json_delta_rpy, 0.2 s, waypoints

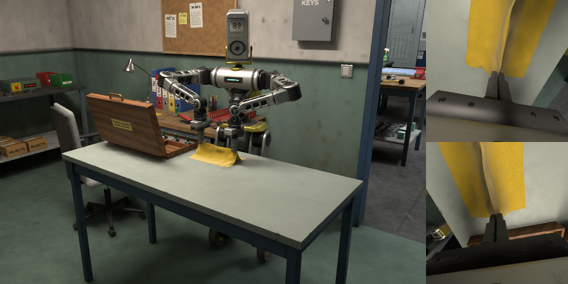R 401 -50 75, 0 0 -100, 99 -15 0, 2. L 434 166 70, -1 -1 -100, -99 15 0, 2. Base. Camera 2037 950 680, -83 -47 -30, -49 87 -1

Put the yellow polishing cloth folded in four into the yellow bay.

{"right": {"position": {"x": 1.9, "y": -5.9, "z": 30.0}, "rotation": {"roll": -0.8, "pitch": -0.8, "yaw": -0.5}, "grip": 0.03}, "left": {"position": {"x": 2.7, "y": -4.0, "z": 28.0}, "rotation": {"roll": -0.6, "pitch": -0.3, "yaw": -0.5}, "grip": 0.03}}
